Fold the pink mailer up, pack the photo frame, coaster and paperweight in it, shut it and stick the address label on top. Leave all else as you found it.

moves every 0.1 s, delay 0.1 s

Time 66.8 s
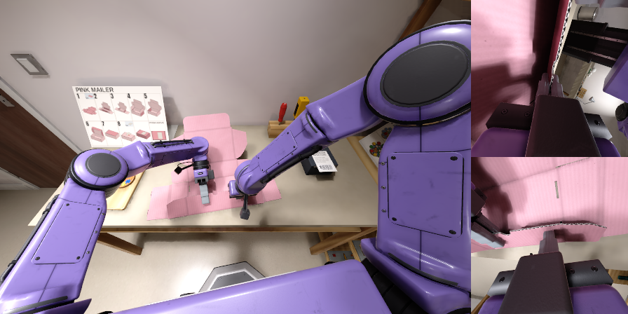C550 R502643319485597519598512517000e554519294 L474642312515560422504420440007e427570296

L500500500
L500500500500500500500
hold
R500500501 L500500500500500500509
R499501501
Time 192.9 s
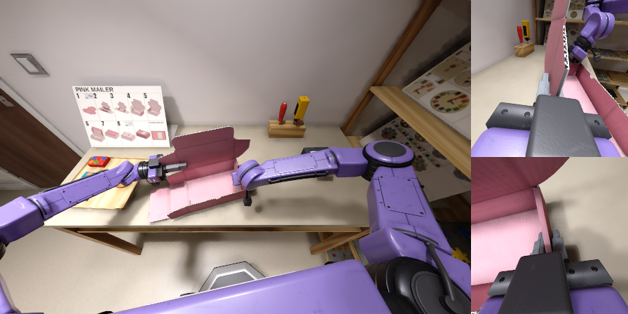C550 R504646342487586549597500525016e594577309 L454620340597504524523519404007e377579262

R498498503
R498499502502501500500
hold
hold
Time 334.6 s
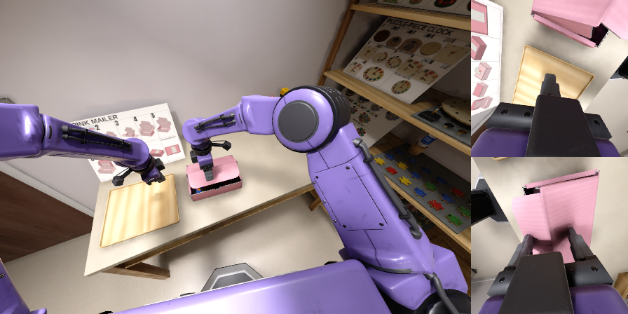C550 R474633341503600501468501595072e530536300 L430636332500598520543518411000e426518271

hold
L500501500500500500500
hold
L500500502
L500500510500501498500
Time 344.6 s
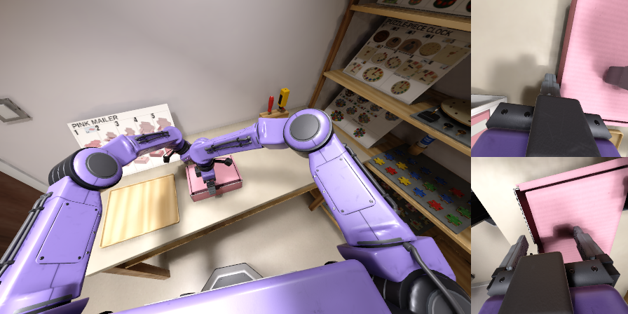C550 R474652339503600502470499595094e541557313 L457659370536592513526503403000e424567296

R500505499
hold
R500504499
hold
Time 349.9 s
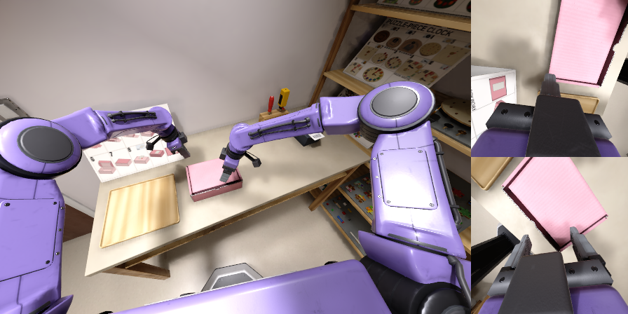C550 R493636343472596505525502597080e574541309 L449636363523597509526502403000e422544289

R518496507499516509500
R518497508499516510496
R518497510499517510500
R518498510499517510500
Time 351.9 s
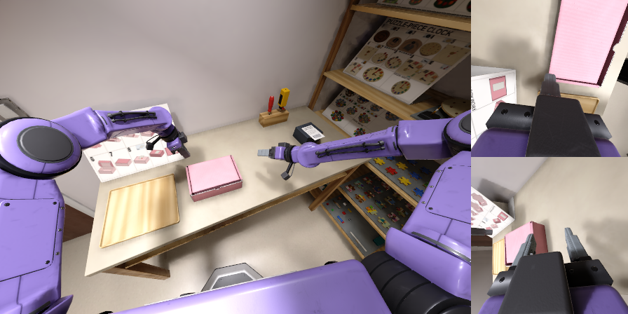C550 R536635368444561556581554522060e606543293 L449636363523597509526502403000e422544289

R533502513502516513500
R533504512502516514500e522521489
R534503512503516514500
R535503512503515514495
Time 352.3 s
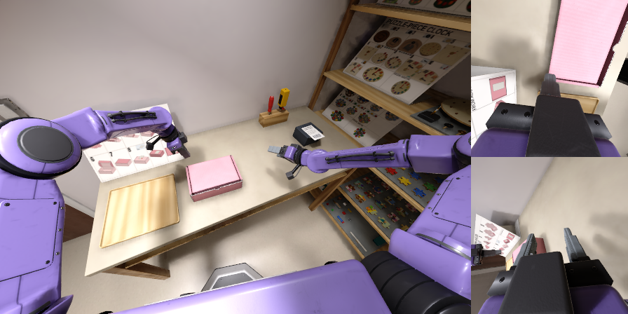C550 R548636373447550568573568507057e614551289 L449636363523597509526502403000e422544289

R535504511503515514500
R535505511503515514500
R535506510503515514500
R535507510503514513496
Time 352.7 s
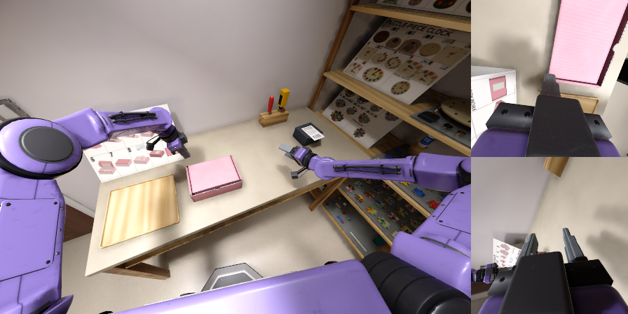C550 R561638378453538579560580497052e621561284 L449636363523597509526502403000e422544289

R536507510503514513500
R537507510503514513500
R537507510502514513500
R536507510502513512496
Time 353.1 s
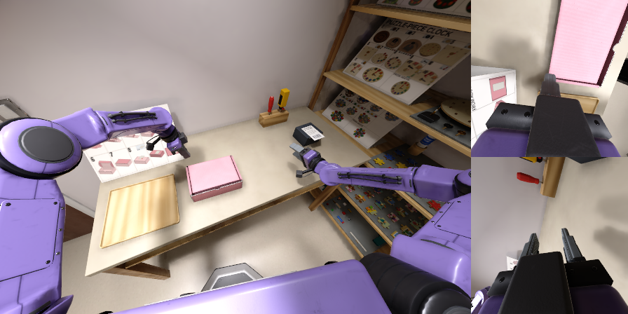C550 R575640382462529588545589491048e623567281 L449636363523597509526502403000e422544289

R535508511503512512500
R535509511504511511500
R536509512505510511500
R537507514506509511496
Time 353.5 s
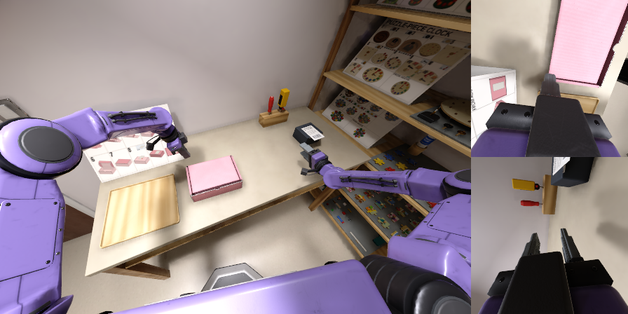C550 R588643386472520594530595489044e622570284 L449636363523597509526502403000e422544289

R538508514506509511500
R537508515506508510500
R537508515505508509500
R535507516505507509496
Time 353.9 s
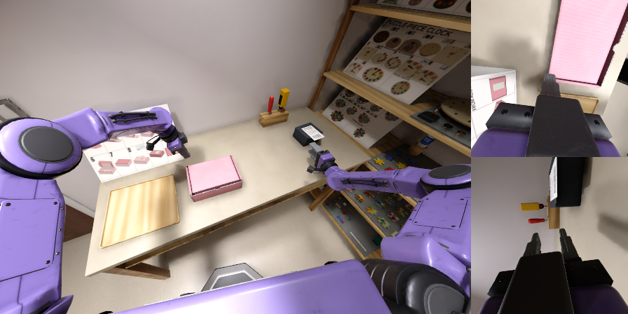C550 R602646391479509597516599494040e618574290 L449636363523597509526502403000e422544289

R534507515505507509500
R532508514505507508500
R531507513504507508500
R528507512503506507500
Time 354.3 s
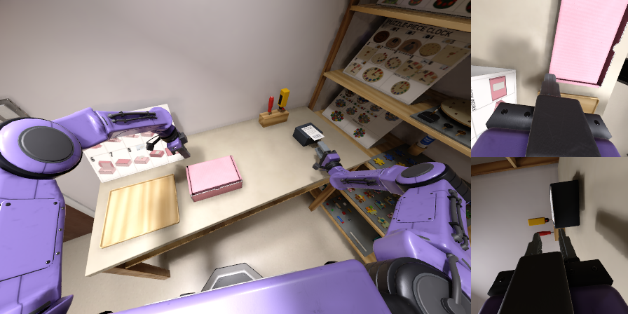C550 R615649397487501599505600500036e613581295 L449636363523597509526502403000e422544289

R519504508
R508502504501502502503
hold
R500499500500501500496
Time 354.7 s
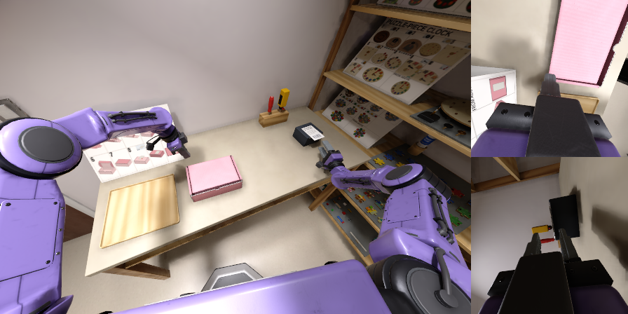C550 R619650399490499599500600502039e610585297 L449636363523597509526502403000e422544289

hold
hold
hold
hold
R500501504
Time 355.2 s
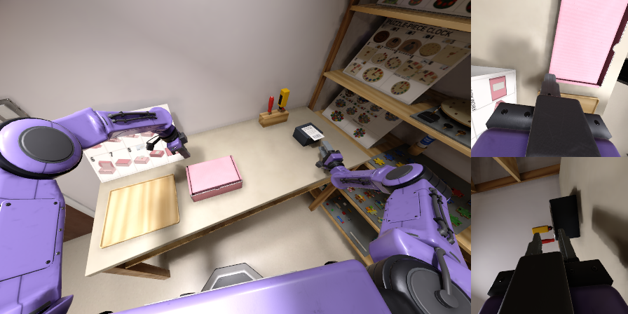C550 R619650399490499600501600501035e610584297 L449636363523597509526502403000e422544289

R499503509500500500494
R499504515
R500505517500500500497
R501504520
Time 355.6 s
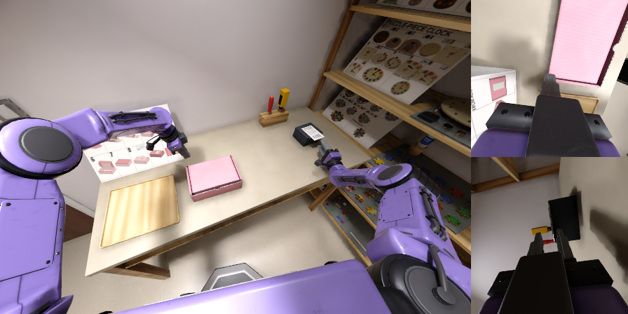C550 R619651403490499600501600501026e606588299 L449636363523597509526502403000e422544289

R500503521500500500494
R498502521
R497501520500501500496
R498500517
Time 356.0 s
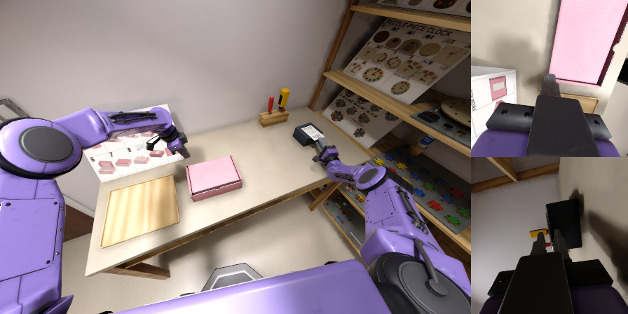C550 R619652411490498599501600502016e599596302 L449636363523597509526502403000e422544289

R500499514
R500499508
hold
hold
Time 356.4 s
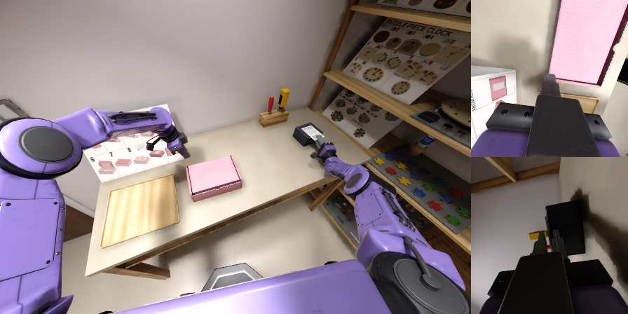C550 R619652415491499600501600501016e596600303 L449636363523597509526502403000e422544289

R501500500
hold
hold
hold
R499498500500500500494
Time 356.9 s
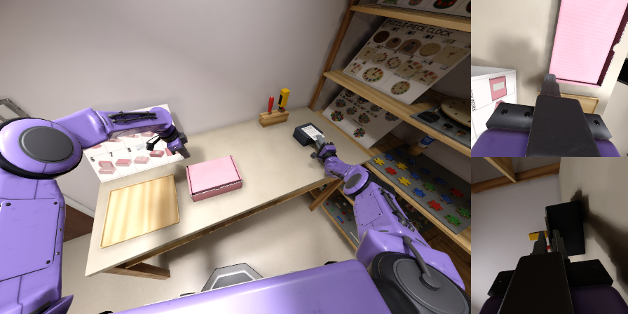C550 R619652415491499600501600501016e596601302 L449636363523597509526502403000e422544289

R499497501
hold
R500499500
hold
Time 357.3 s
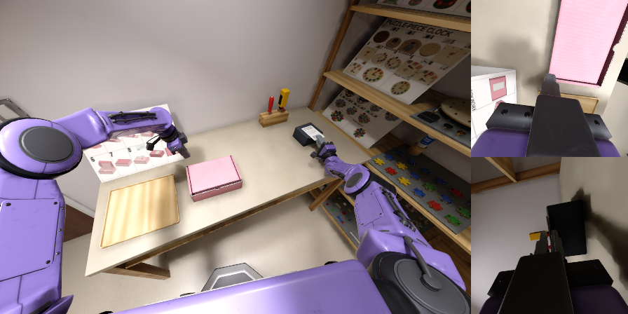C550 R619651415491499600501600501010e596600303 L449636363523597509526502403000e422544289

R500499500500500500490
hold
R500499500
hold
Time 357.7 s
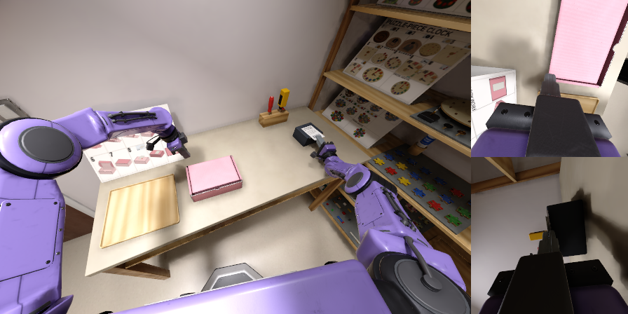C550 R619651415491499600501600501000e596599303 L449636363523597509526502403000e422544289

hold
hold
hold
hold
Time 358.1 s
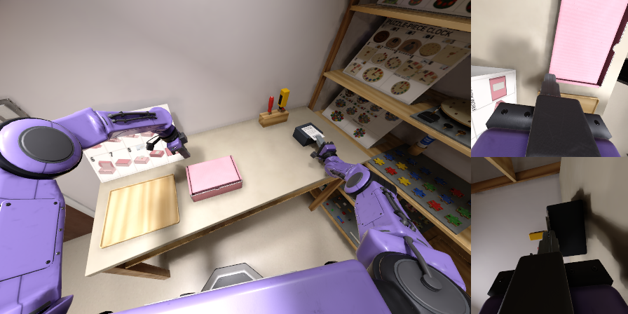C550 R619651415490499600501600501000e596600303 L449636363523597509526502403000e422544289

R500499498
R501499496
R502499494
R503498494
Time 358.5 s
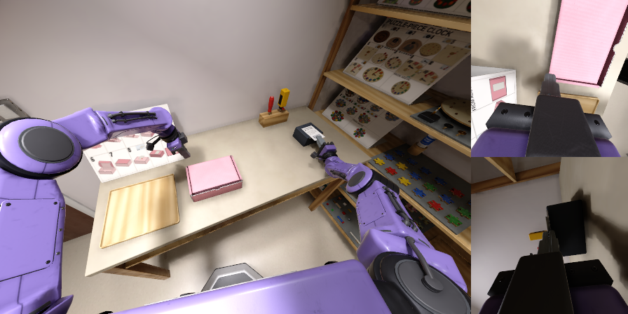C550 R619651414491499600501600501000e597598303 L449636363523597509526502403000e422544289

R504498494
R503498494
R502498495
R502498493
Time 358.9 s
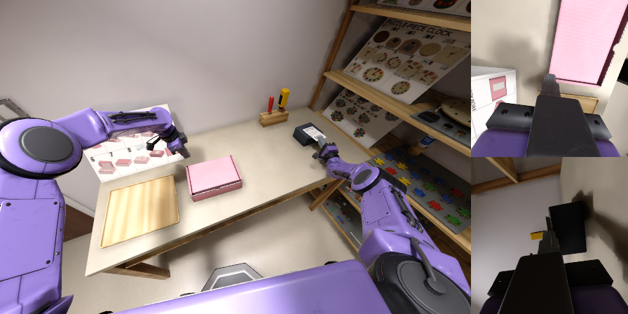C550 R620650412491499600501600501000e600595302 L449636363523597508526502403000e422544289

R503496493
R503496494
R503498495e509494496
R502497495
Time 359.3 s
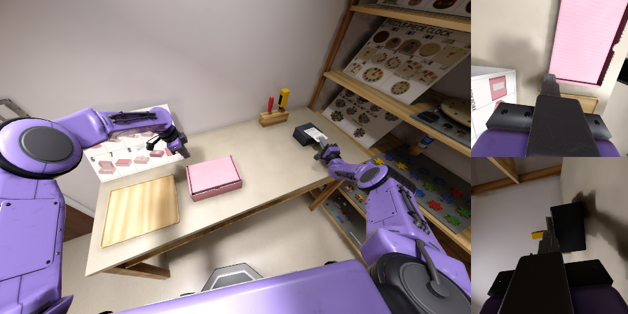C550 R621649410491499600501600501000e602592302 L449636363523597509526502403000e422544289

R502497495
R502496494
R502497494
R503497494
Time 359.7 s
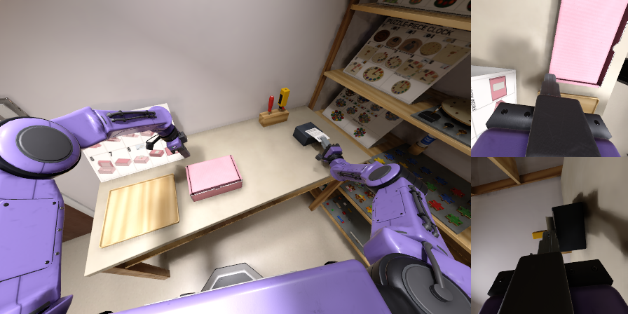C550 R622648408491499600501600501000e605589300 L449635363523597509526502403000e422544289

R503497496
hold
hold
hold
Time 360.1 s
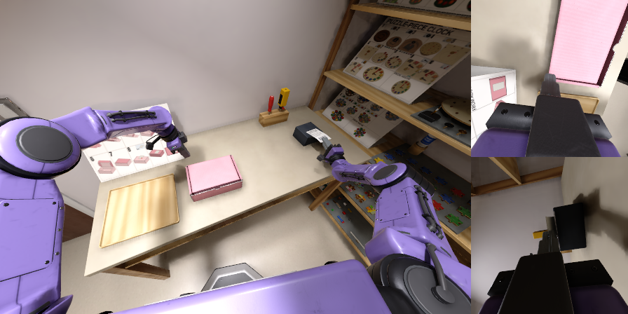C550 R623647407491499600501600501000e606588300 L449635363523597509526502403000e422544289

R499490494
R497481488
R494474483501500500500
R491474481
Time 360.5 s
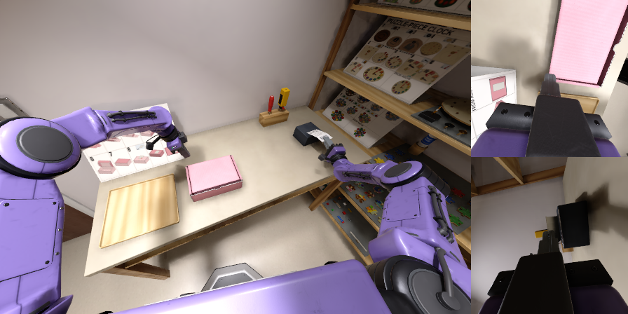C550 R622642403491499600501600501000e612580296 L449636363523597508526502403000e422544289

R487477481
R483482481
R476487480
R471489478500500499500
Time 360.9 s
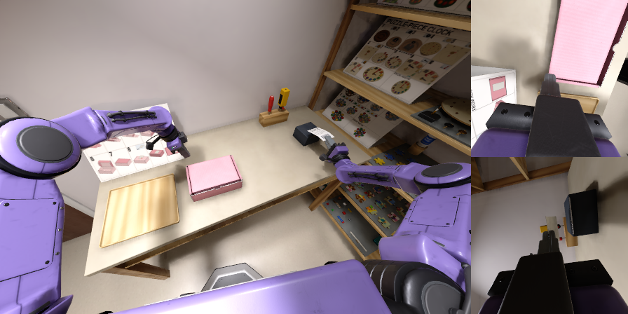C550 R616634396491498600501600502000e619573288 L449635363523597508526502403000e422544289

R465489477
R460490477
R455490477e512501480
R451491476499500500500
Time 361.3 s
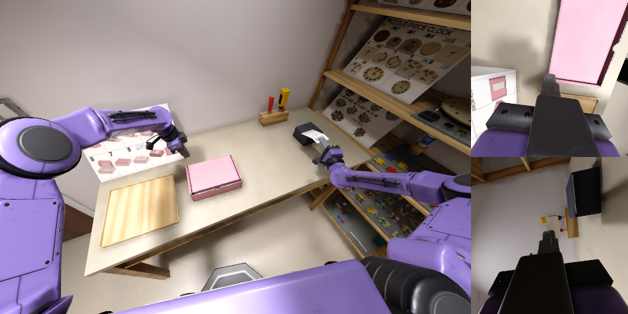C550 R602631388492499600501600502000e624572280 L449635363523597509526502403000e422544289

R448493474
R446495473499500499500
R446497474
R446498476499500499500
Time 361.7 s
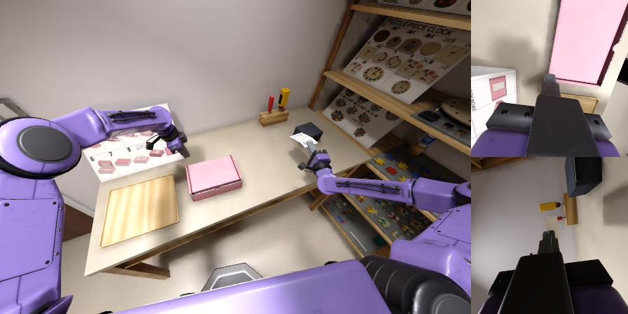C550 R583629378492500600502600500000e625572279 L449635363523597509526502403000e422544289

R445499477499500500500
R445500478499501500500
R446501480
R447501481499501500500
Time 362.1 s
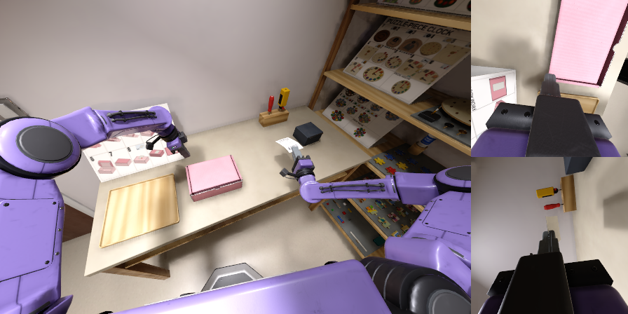C550 R563628370493501600502600499000e618570289 L449635363523597509526502403000e422544289

R448501481499501500500
R448499480499501499500e468507532
R447501480499501499500
R447503481
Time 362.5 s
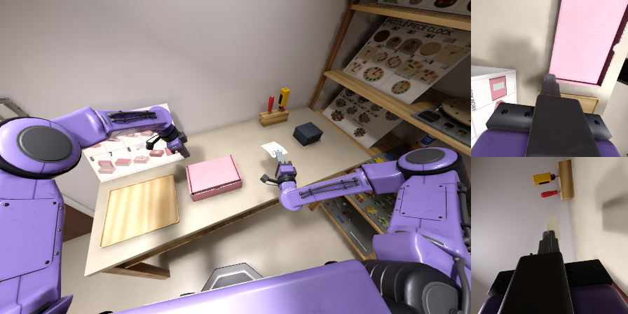C550 R544629363495503600503600498000e607573301 L449636363523597509526502403000e422544289

R446503482499501500500
R447502482499502500500
R450501483
R453502484e454513517
